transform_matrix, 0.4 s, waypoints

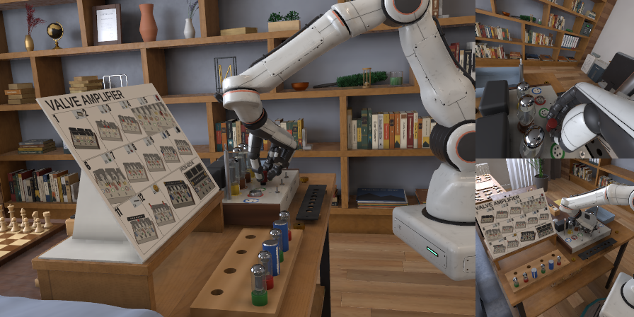R 499 -242 874, 16 -30 -94, -88 -47 0, 11, tips 11 51 174, 35 83 179, 9 84 178, -14 60 80, -31 59 72. Base. Camera 700 1028 1178, -10 -98 -20, -99 12 -6
matrix: 0.437 -0.885 0.162 0.499 -0.832 -0.466 -0.301 -0.242 0.342 -0.003 -0.940 0.874; gripper: 0.011; thumb: 0.011 0.051 0.174; index: 0.035 0.083 0.179; middle: 0.009 0.084 0.178; ring: -0.014 0.060 0.080; little: -0.031 0.059 0.072
base: 0.000 0.000 0.000

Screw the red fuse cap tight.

matrix: 0.422 -0.893 0.156 0.496 -0.839 -0.450 -0.305 -0.242 0.342 -0.002 -0.940 0.872; gripper: 0.016; thumb: 0.011 0.048 0.175; index: 0.035 0.086 0.179; middle: 0.009 0.088 0.178; ring: -0.014 0.059 0.080; little: -0.030 0.060 0.072
